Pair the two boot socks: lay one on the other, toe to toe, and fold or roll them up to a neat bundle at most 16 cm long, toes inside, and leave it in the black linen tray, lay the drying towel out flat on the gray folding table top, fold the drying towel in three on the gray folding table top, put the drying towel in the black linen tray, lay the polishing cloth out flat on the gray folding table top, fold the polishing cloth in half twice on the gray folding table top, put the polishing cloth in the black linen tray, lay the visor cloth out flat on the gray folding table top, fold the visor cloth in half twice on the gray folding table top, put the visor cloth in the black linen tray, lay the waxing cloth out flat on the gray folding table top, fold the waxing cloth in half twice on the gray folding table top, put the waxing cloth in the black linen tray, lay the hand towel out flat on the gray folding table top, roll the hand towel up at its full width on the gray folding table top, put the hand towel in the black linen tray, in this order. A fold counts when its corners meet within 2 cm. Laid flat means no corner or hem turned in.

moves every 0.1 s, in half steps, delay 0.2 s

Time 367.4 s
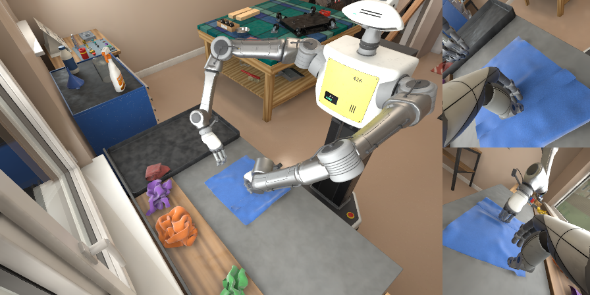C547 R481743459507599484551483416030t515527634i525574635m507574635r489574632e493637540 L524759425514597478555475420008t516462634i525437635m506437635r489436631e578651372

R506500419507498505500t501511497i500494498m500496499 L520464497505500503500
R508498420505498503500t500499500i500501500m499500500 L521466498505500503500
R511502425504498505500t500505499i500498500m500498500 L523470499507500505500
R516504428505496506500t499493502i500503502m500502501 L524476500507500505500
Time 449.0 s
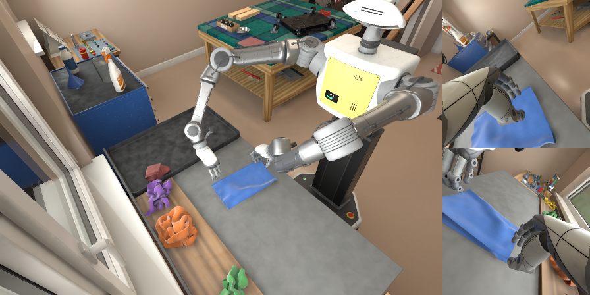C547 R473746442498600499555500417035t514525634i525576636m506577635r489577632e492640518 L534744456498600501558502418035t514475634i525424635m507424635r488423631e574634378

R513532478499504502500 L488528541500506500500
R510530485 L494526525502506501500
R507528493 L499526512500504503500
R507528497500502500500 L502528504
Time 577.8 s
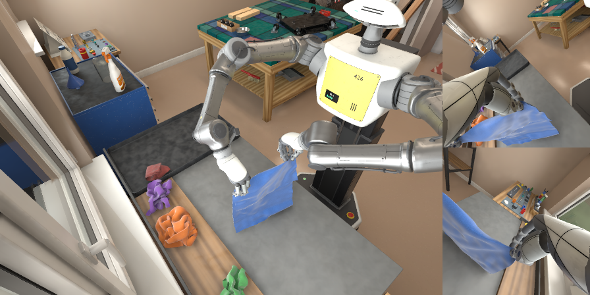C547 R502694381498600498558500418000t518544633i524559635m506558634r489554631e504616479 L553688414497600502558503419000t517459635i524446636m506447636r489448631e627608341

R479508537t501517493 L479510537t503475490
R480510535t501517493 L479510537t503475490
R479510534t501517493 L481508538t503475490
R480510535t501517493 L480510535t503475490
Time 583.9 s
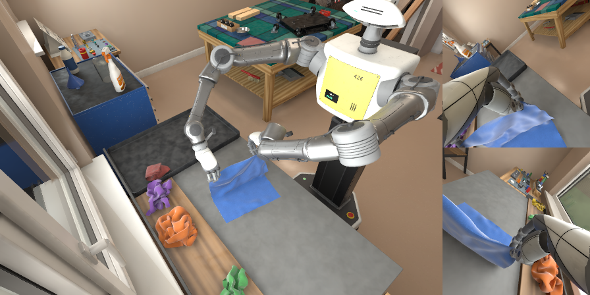C547 R475730423498600499548500412000t518544633i524559635m506558634r489554631e492636511 L528721452497600502548503412000t517459635i524446636m506447636r489448631e582629368

R495522514t501517493 L500522510t503475490
R501524506t501517493e500520486 L502522504t503475490
R505522496t501517493 L505520496t503475490e505536489
R509522487t501517493 L510518485t503475490
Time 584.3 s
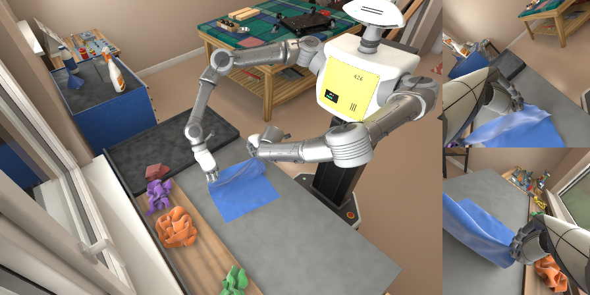C547 R473735427498600499548500412000t518544633i525559635m506558634r489554631e492640513 L527726454497600502548503412000t517459635i524446636m506447636r489448631e579632371

R511520481t501517493 L513514478t503475490
R512510476t501517493 L517508475t503475490
R516510477t501517493 L518510474t503475490
R515508479502500501500t501517493 L516510474502500501500t503475490
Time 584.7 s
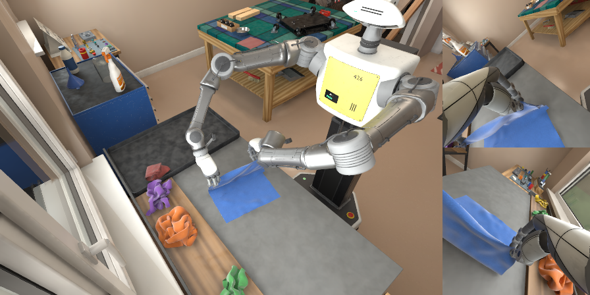C547 R475740423498600499548500412000t518544633i525559635m506558634r489554631e492643510 L528730451497600502548503412000t517459635i524446636m506447636r489448631e581637368

R515510479t501517493 L514512476t503475490
R513510478503500502500t501517493 L514514476504500501500t503475490
R515510479503500502500t501517493 L515516479t503475490
R512506484503500502500t501517493 L514514483503500502500t503475490
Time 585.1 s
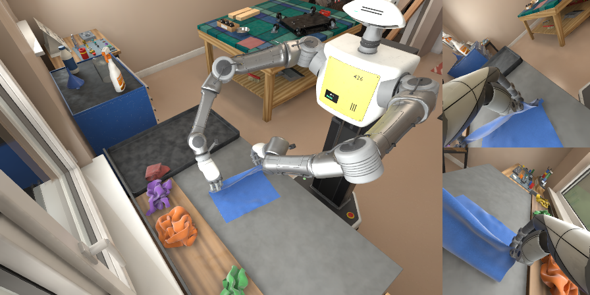C547 R477742420497600500548501412000t518544633i525559635m506558634r489554631e493645506 L531733446497600503548504413000t517459635i524446636m506447636r489448631e585640363

R511504491t501517493 L512508489t503475490
R507502497t501517493 Lt503475490
Rt501517493 Lt503475490
Rt501517493 Lt503475490
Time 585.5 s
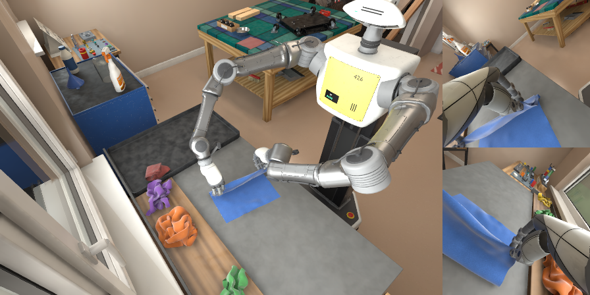C547 R479744416496600502548503412000t518544633i525559635m506558634r489554631e494646501 L533736442495600506548507413000t517459635i524446636m506447636r489448631e589645359

Rt501517493 Lt503475490
Rt501517493 Lt503475490
Rt501517493 Lt503475490
Rt501517493 Lt503475490
Rt501517493 Lt503475490
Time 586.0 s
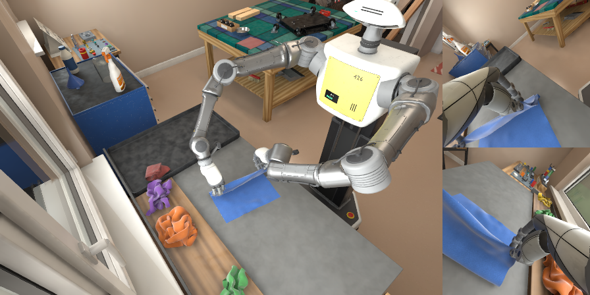C547 R479744416496600502548503412000t518544633i525559635m506558634r489554631e494646501 L533736442496600505548507413000t517459635i524446636m506447636r489448631e590645359

R503496500t501517493 Lt503475490
R502488501t501517493 L502492501t503475490
R503476502t501517493 L502482504t503475490
R504462505t501517493 L501468506498500499500t503475490
R504452505498500499500t501517493 L501458508t503475490
R501444506497500498500t501517493 L501452508498500499500t503475490
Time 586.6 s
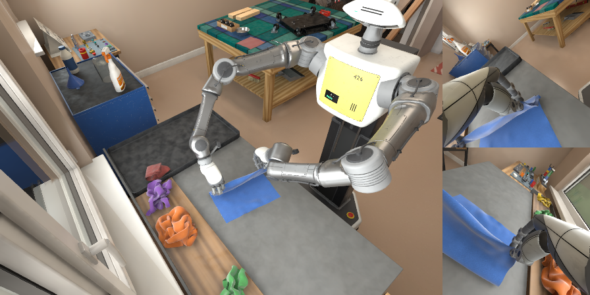C547 R479742416496600502548503412000t518544633i525559635m506558634r489554631e494645502 L533734442496600506548507413000t517459635i524446636m506447636r489448631e589644359

R501444506t501517493 L500452507498500499500t503475490
R499446502498500499500t501517493 L498452506497500498500t503475490
R500450500498500499500t501517493 L500454507t503475490
R500448500498498499500t501517493 L499450509498498499500t503475490
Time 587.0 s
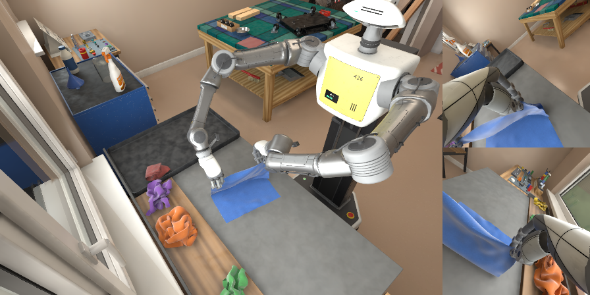C547 R479732417497600500548501412000t518544633i525559635m506558634r489554631e493637506 L533725444496600504548505413000t517459635i524446636m506447636r489448631e588635360

R500446503498496499500t501517493 L497448508500494500500t503475490
R500444503500492500500t501517493 L497446508500492500500t503475490
R500446503500492500500t501517493 L499444509500492500500t503475490
R500446500500492500500t501517493 L499444509500492500500t503475490
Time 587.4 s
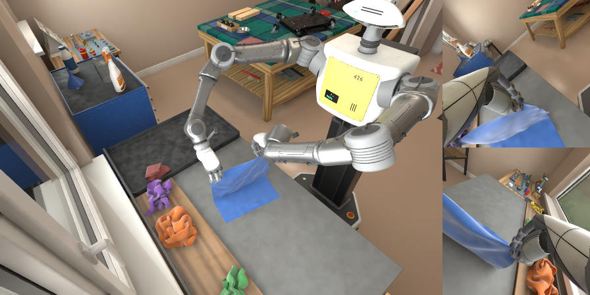C547 R478721417498600499549500413000t518544633i525559635m506558634r489554631e493631508 L531715445497600503550504413000t517459635i524446636m506447636r489448631e587625362

R500446500501490498500t501517493 L496446509500492500500t503475490
R500446500500490500500t501517493e506472485 L496448509500492500500t503475490
R502450501500492500500t501517493 L496450512500492500500t503475490
R502450504502494501500t501517493 L495452514500492500500t503475490
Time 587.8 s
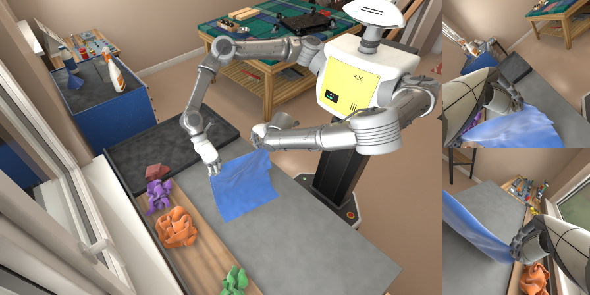C547 R477710418498600498554500416000t518544633i525559635m506558634r489554631e494625508 L530704447497600502555504417000t517459635i524446636m506447636r489448631e588613365

R500452507502496501500t501517493 L493454517t503475490
R495452511t501517493 L488452521t503475490
R492450514t501517493 L483452525t503475490
R489452519t501517493 L480454528t503475490
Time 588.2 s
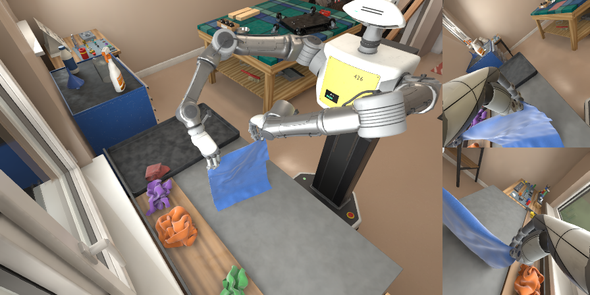C547 R477700419497600499558500419000t518544633i525559635m506558634r489554631e495618508 L528694450497600502559503419000t517459635i524446636m506447636r489448631e588604369

R488456524t501517493 L480458532t503475490
R485464528t501517493 L480464535500498503500t503476490
R482470529501498498500t501517493 L480472535t503476490
R480478528t501517493 L477480535t503475490
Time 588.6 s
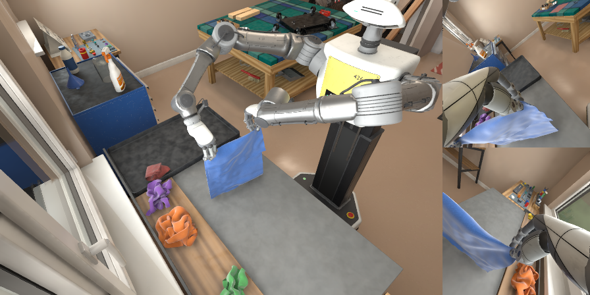C547 R474690422497600498558500419000t518544633i525559635m506558634r489554631e496613512 L524684456497600502559503419000t517459635i524446636m506447636r489448631e586600374

R482488529500500500500t501517493 L477488535t503475490
R480494532t501517493 L476494537t503475490
R477496535t501517493 L477496540t503475490
R474498540t501517493 L476496542t503475490
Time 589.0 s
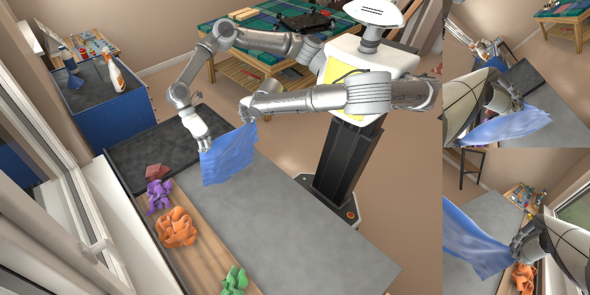C547 R469686429498600498559500419000t518544633i525559635m506558634r489554631e496611516 L518680464497600502560504420000t517459635i524446636m506447636r489448631e582598381

R472500544t501517493 L476496542t503475490e471524531
R475500539t501517493 L480498535t503475490
R482500529t501517493 L484500526t503475490
R494500515t501517493 L492498514t503475490
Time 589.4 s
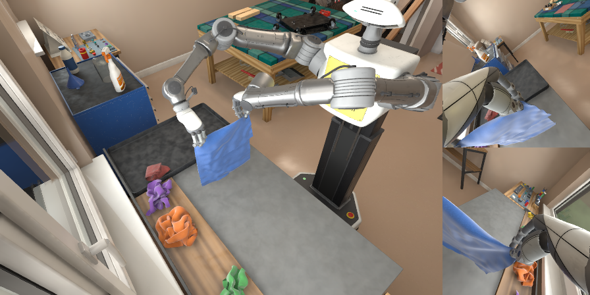C547 R463686437498600498559500419000t518544633i525559635m506558634r489554631e495613521 L512680472497600502560503420000t517459635i524446636m506447636r489448631e577600388

Rt501517493 Lt503475490
Rt501517493 Lt503475490
Rt501517493 Lt503475490
Rt501517493 Lt503475490
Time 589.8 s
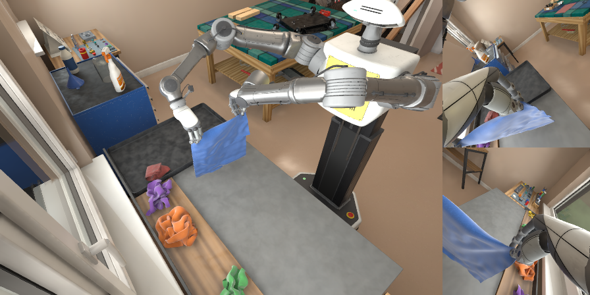C547 R460686441498600498559500419000t518544633i525559635m506558634r489554631e495613523 L509680476497600502560504420000t517459635i524446636m506447636r489448631e575601392

Rt501517493 Lt503475490
Rt501517493 Lt503475490
Rt501517493 Lt503475490
Rt501517493 Lt503475490
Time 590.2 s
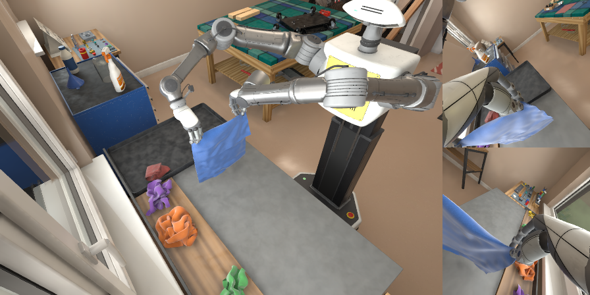C547 R460686441498600498559500419000t518544633i525559635m506558634r489554631e495613523 L509680476497600502560504420000t517459635i524446636m506447636r489448631e575601392

Rt501517493 Lt503475490
Rt501517493 Lt503475490
Rt501517493 Lt503475490
Rt501517493 L504498498t503475490
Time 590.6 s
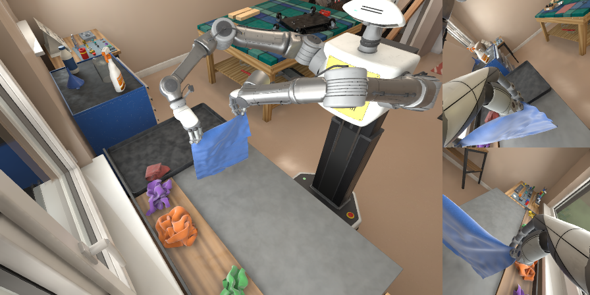C547 R460686441498600498559500419000t518544633i525559635m506558634r489554631e495613523 L509680476497600502560504420000t517459635i524446636m506447636r489448631e575601392

R504496498t501517493 Lt503475490
Rt501517493 Lt503475490
Rt501517493 Lt503475490
Rt501517493 Lt503475490
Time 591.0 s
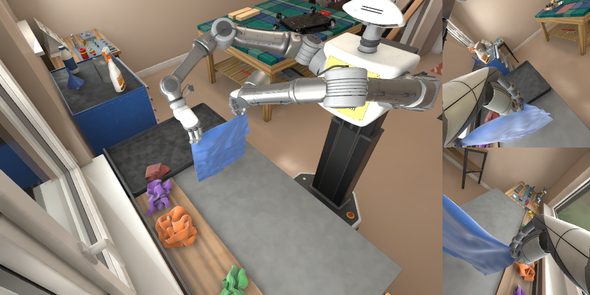C547 R460686441498600498559500419000t518544633i525559635m506558634r489554631e495613523 L509680476497600502560504420000t517459635i524446636m506447636r489448631e575601391

Rt501517493 Lt503475490
Rt501517493 Lt503475490
Rt501517493 Lt503475490
Rt501517493 Lt503475490
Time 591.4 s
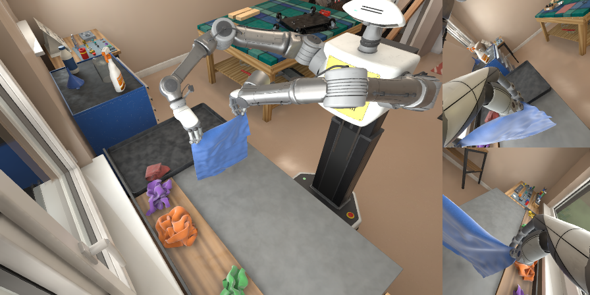C547 R460686441498600498559500419000t518544633i525559635m506558634r489554631e495613523 L509680476497600502560504420000t517459635i524446636m506447636r489448631e575601391

Rt501517493 Lt503475490
Rt501517493 Lt503475490
Rt501517493 Lt503475490
Rt501517493 Lt503475490
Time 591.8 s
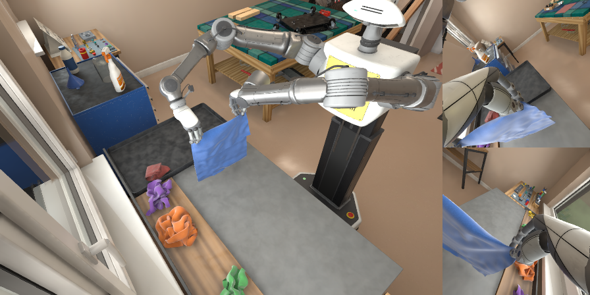C547 R460686441498600498559500419000t518544633i525559635m506558634r489554631e495613523 L509680476497600502560504420000t517459635i524446636m506447636r489448631e575601391

Rt501517493 Lt503475490
Rt501517493 Lt503475490
Rt501517493 Lt503475490
Rt501517493 Lt503475490
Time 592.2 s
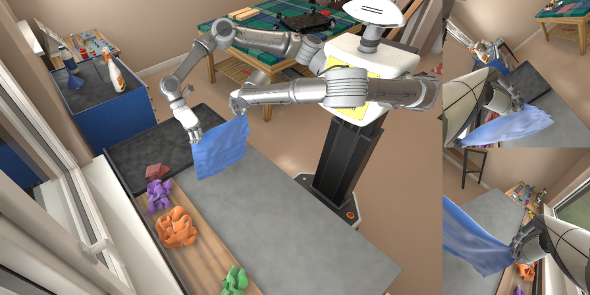C547 R460686441498600498559500419000t518544633i525559635m506558634r489554631e495613523 L509680476497600502560504420000t517459635i524446636m506447636r489448631e575601391

Rt501517493 Lt503475490
Rt501517493 Lt503475490
R504498501t501517493 L504500498t503475490
R506506499t501517493 L504506498t503475490
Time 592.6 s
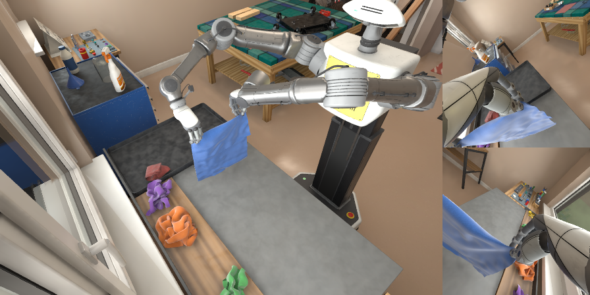C547 R460686441498600498559500419000t518544633i525559635m506558634r489554631e495613523 L509680476497600502560504420000t517459635i524446636m506447636r489448631e575601391

R507516497t501517493 L505514496t503475490
R510524492t501517493 L510522492t503475490
R512528486t501517493 L514528488t503475490
R515524482t501517493 L515524482t503475490
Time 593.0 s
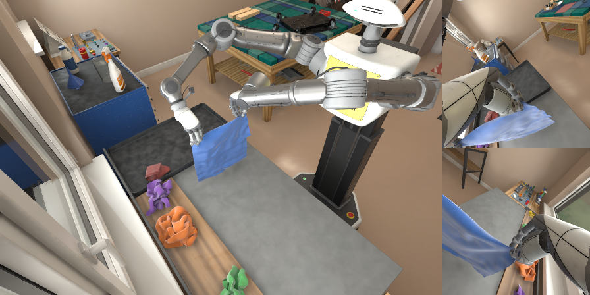C547 R460689440498600498559500419000t518544633i525559635m506558634r489554631e495614522 L510682475496600502560504420000t517459635i524446636m506447636r489448631e575602391

R521518478t501517493 L519518477t503475490
R523514475t501517493 L525514471t503475490
R526512470t501517493 L527512468t503475490
R527512468t501517493 L527510468t503475490
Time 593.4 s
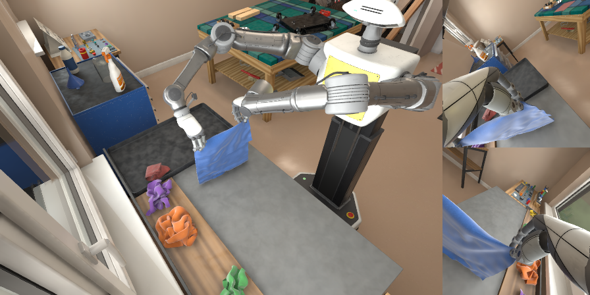C547 R463694436498600499559500419000t518544633i525559635m506558634r489554631e494617520 L513687471496600502560504420000t517459635i524446636m506447636r489448631e575603388

R526512467t501517493 L526512470t503475490e512500476
R525512468t501517493 L524514470t503475490
R524512470t501517493 L524514470t503475490
R525514471t501517493 L525514468t503475490
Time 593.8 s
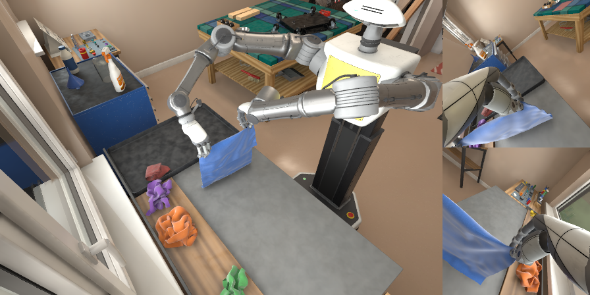C547 R468697429498600499559500419000t518544633i525559635m506558634r489554631e494618516 L518690465496600502560504420000t517459635i524446636m506447636r489448631e579602383

R524512470t501517493 L525514471t503475490
R525512471t501517493 L525514471500500497500t503475490
R525512471t501517493 L524514473t503475490
R525514471t501517493 L522516472t503475490
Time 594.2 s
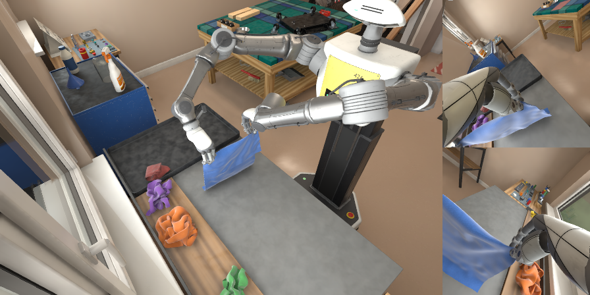C547 R472700423498600499559500419000t518544633i525559635m506558634r489554631e494619512 L522693458496600502560504420000t517459635i524446636m506447636r489448631e582602378

R522518472t501517493 L524520473t503475490
R521520473t501517493 L522522472t503475490
R523520475t501517493 L521522471t503475490
R523520475t501517493 L521520473t503475490
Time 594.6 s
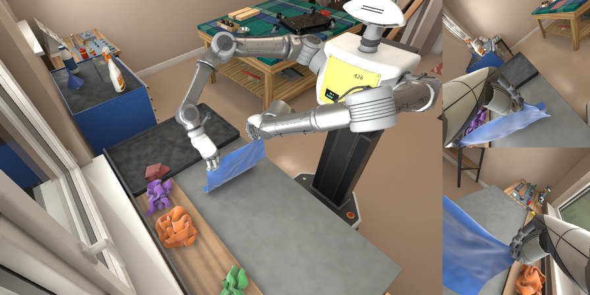C547 R477704417498600499559500419000t518544633i525559635m506558634r489554631e494621508 L527698452497600502560503420000t517459635i524446636m506447636r489448631e585604373

R523522475t501517493 L521522473t503475490
R523522475t501517493 L520524475t503475490
R520520475t501517493 L520524475t503475490
R520522475t501517493 L520524475t503475490
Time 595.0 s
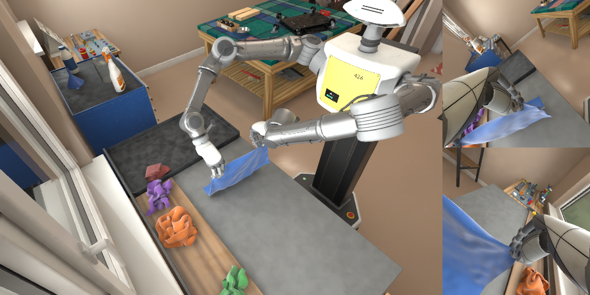C547 R481709412498600499559500419000t518544633i525559635m506558634r489554631e494624503 L530703447497600502560503420000t517459635i524446636m506447636r489448631e587607368

R519524477t501517493 L520526475t503475490
R521528478t501517493 L521526478t503475490
R518526481t501517493e506520470 L519524479t503475490
R516522484t501517493 L516520484t503475490
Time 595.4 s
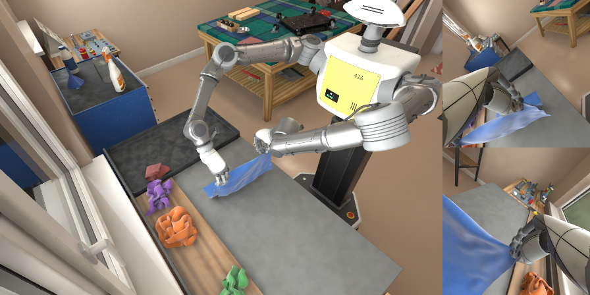C547 R485715407498600499559500419000t518544633i525559635m506558634r489554631e495628498 L534708441497600502560503420000t517459635i524446636m506447636r489448631e590610364

R512514489t501517493 L514516488t503475490
R508506496t501517493 L507506493499500502500t503475490
Rt501517493 Lt503475490
Rt501517493 Lt503475490
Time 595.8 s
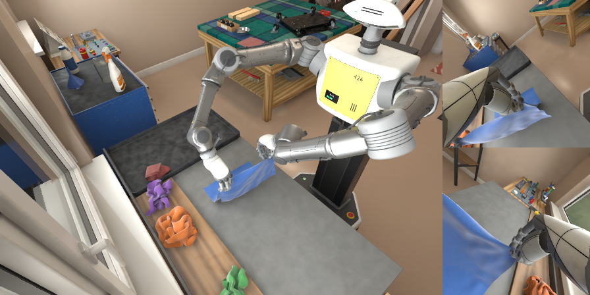C547 R487719404498600499559500419000t518544633i525559635m506558634r489554631e496630495 L537713438497600502560503420000t517459635i524446636m506447636r489448631e592614361

Rt501517493 L503500502t503475490
R503498500t501517493 Lt503475490
Rt501517493 Lt503475490
Rt501517493 Lt503475490
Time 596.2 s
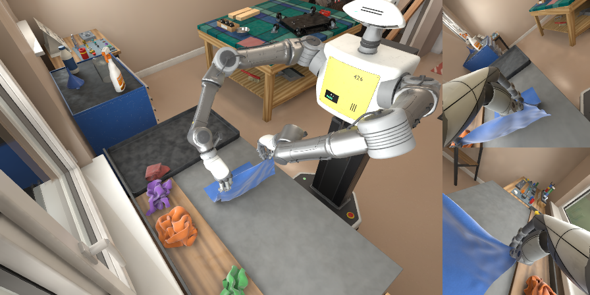C547 R487719404498600498559500419000t518544633i525559635m506558634r489554631e496631495 L537713438497600502560503420000t517459635i524446636m506447636r489448631e592613361

Rt501517493 Lt503475490
Rt501517493 Lt503475490
Rt501517493 Lt503475490
Rt501517493 Lt503475490
Rt501517493 Lt503475490
Rt501517493 Lt503475490
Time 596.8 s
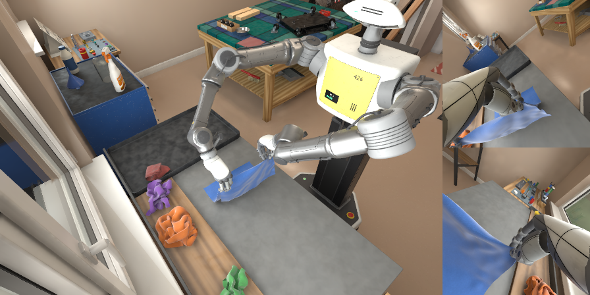C547 R487719404498600498559500419000t518544633i525559635m506558634r489554631e496631494 L537713438497600502560503420000t517459635i524446636m506447636r489448631e592613361

Rt501517493 Lt503475490
R502502501t501517493 L503502500t503475490
R499508502t501517493 L503508500500502500500t503475490
R499516502500502500500t501517493 L503516500t503475490
R499520504500504500500t501517493 L501522498500504500500t503475490
R498524506500504500500t501517493 L501526498t503475490
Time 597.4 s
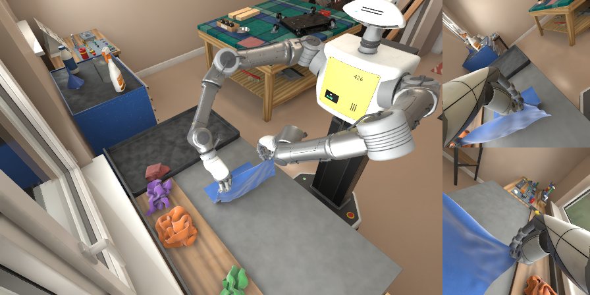C547 R487721404498600498559500419000t518544633i525559635m506558634r489554631e496632494 L537714438497600502559503419000t517459635i524446636m506447636r489448631e592615361

R497526508500504500500t501517493 L502530501502504501500t503475490
R498524506t501517493 L502528504t503475490
R498524506t501517493 L502528504t503475490
R499524509t501517493 L500526507t503475490
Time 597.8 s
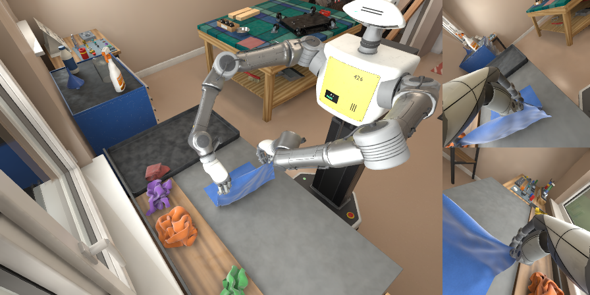C547 R486726405498600499556500417000t518544633i525559635m506558634r489554631e496635495 L536720437497600503557504418000t517459635i524446636m506447636r489448631e591621359

R498524510t501517493 L496526512t503475490
R496522512t501517493 L492524514497500500500t503475490
R495520514t501517493 L492522514t503475490
R494518515497502500500t501517493 L494520515497500498500t503475490
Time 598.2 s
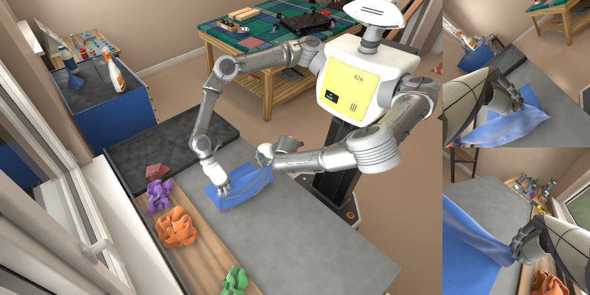C547 R485732406498600499556500417000t518544633i525559635m506558634r489554631e495639495 L535726439497600503557504418000t517459635i524446636m506447636r489448631e589626360

R494518515496502499500t501517493 L493518517497500498500t503475490
R493516517495500497500t501517493 L491516520496500499500t503475490
R490516518495500497500t501517493 L489516519496500499500t503475490
R490518518495500497500t501517493 L489518522495500497500t503475490
